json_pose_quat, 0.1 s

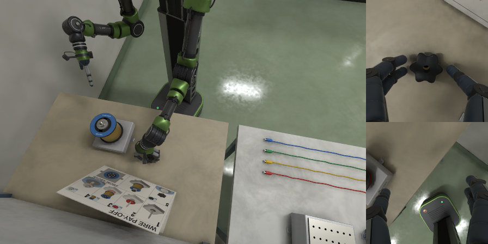R 473 -235 1065, 34 -6 -94, -45 -88 -11, 126, tips 0 -75 146, 12 74 147, -12 74 147. L 657 269 887, 19 13 -97, 57 -82 0, 68, tips 0 43 146, 12 -42 146, -12 -42 146. Base. Camera 719 539 1836, -33 -21 -92, -52 85 -1
{"right": {"position": [0.473, -0.235, 1.065], "rotation": [0.014, -0.955, 0.241, -0.174], "gripper": 0.126, "thumb": [0.000, -0.075, 0.146], "index": [0.012, 0.074, 0.147], "middle": [-0.012, 0.074, 0.147]}, "left": {"position": [0.657, 0.269, 0.887], "rotation": [0.033, -0.948, -0.295, -0.113], "gripper": 0.068, "thumb": [0.000, 0.043, 0.146], "index": [0.012, -0.042, 0.146], "middle": [-0.012, -0.042, 0.146]}, "base": [0.000, 0.000, 0.000]}

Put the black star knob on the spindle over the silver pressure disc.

{"right": {"position": [0.473, -0.236, 1.065]}, "left": {"position": [0.657, 0.269, 0.886], "gripper": 0.066, "thumb": [0.000, 0.041, 0.146], "index": [0.012, -0.040, 0.146], "middle": [-0.012, -0.040, 0.146]}}
